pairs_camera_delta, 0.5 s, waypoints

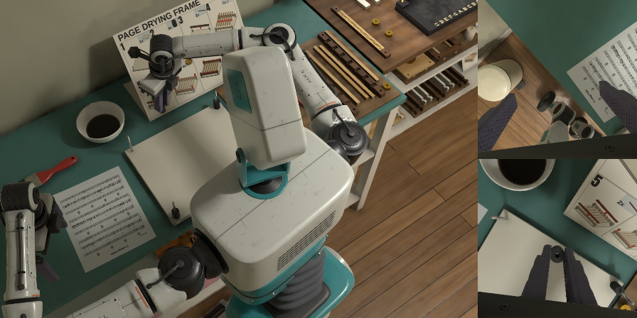R -231 -163 1647, -13 46 88, 53 -71 45, 20. L -437 219 1328, 2 55 84, -2 -84 55, 128. Base. Camera 1438, -2 -55 -84

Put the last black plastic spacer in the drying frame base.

R: position x=-100 y=+75 z=-34 rotation rx=+0.0 ry=-3.5 rz=-4.6 grip=-10 | L: position x=+0 y=+0 z=+0 rotation rx=+0.1 ry=+0.1 rz=+0.0 | base forward=+0 left=+0 turn_left=+0.0
